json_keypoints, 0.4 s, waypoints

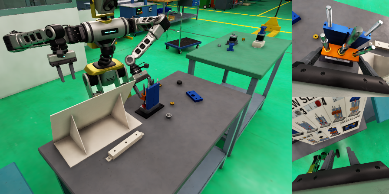R 377 -366 293, 14 0 -99, 0 -100 0, 40. L 469 29 120, 63 13 -76, 20 -98 0, 110. Base. Camera 1233 -534 703, -68 49 -55, 59 81 0
{"right": {"points": [360.1, -366.6, 411.5, 376.7, -336.7, 292.7, 377.0, -396.2, 292.6]}, "left": {"points": [393.4, 14.0, 211.1, 482.4, -34.3, 119.6, 456.4, 93.1, 119.4]}, "base": [0.0, 0.0, 0.000]}

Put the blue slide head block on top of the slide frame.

{"right": {"points": [360.1, -366.6, 411.6, 376.7, -336.7, 292.8, 376.9, -396.3, 292.8]}, "left": {"points": [376.2, 9.8, 232.4, 465.5, -37.9, 140.9, 438.6, 89.3, 140.6]}}
